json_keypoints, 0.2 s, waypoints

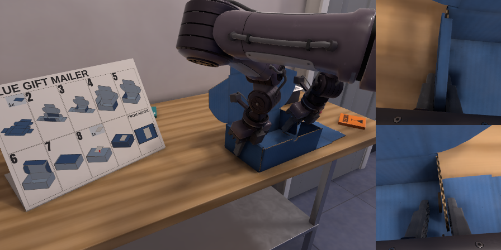R 542 -113 35, 49 2 -87, 3 -100 0, 25. L 515 122 25, 33 1 -94, 3 -100 0, 9. Base. Camera -59 627 498, 77 -43 -46, -49 -87 1
{"right": {"points": [483.0, -114.6, 139.4, 541.3, -90.0, 34.9, 542.5, -135.2, 34.8]}, "left": {"points": [475.3, 120.7, 137.8, 515.6, 107.3, 24.6, 514.7, 136.2, 24.6]}, "base": [0.0, 0.0, 0.000]}

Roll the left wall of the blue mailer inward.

{"right": {"points": [481.3, -115.9, 134.6, 540.7, -91.1, 30.8, 542.2, -136.3, 30.7]}, "left": {"points": [474.4, 121.1, 126.5, 516.0, 111.8, 13.9, 515.4, 131.7, 13.8]}, "base": [0.4, 0.0, 0.000]}
